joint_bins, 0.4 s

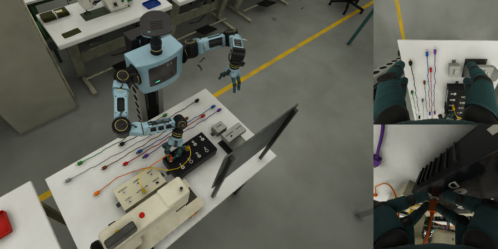R joints 73 38 -89 108 47 -105 18, 491 -206 81, 31 -46 -83, 67 73 -15, 21, tips 19 -19 109, 19 19 109, -19 4 126, -19 -19 132. L joints 105 77 -81 121 -74 109 46, 371 310 276, 0 0 -100, 100 0 0, 112, tips 19 66 131, 19 -66 131, -19 -66 131, -19 66 131. Torso joints 676. Base. Camera 969 -558 1306, -41 38 -83, 61 79 6

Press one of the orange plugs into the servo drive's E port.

127 128 127 127 127 129 128 49 128 128 128 128 128 128 128 128 128 128 128 128 128 128 128 128 128 128 128 255 128 128 128 128 128 128 128 128 128 128 128 128 128 128 128 128
